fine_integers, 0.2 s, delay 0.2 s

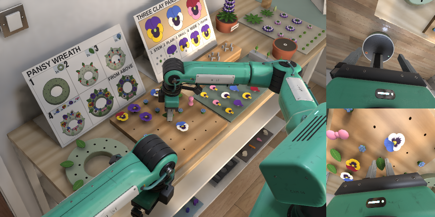R 561 -408 61, 1 1 -100, -55 83 0, 25. L 359 21 232, -1 0 -100, 0 -100 0, 110. Base. Camera 144 382 1019, 34 -60 -72, -85 -53 4
56070,-40840,6091,-9065,29998,79,2511,35876,2129,23171,-31389,4,126,11000,0,0,0

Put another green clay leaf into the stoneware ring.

58325,-37417,9065,-4610,30983,95,11,35864,2124,23176,-31390,4,124,11000,1,5,2
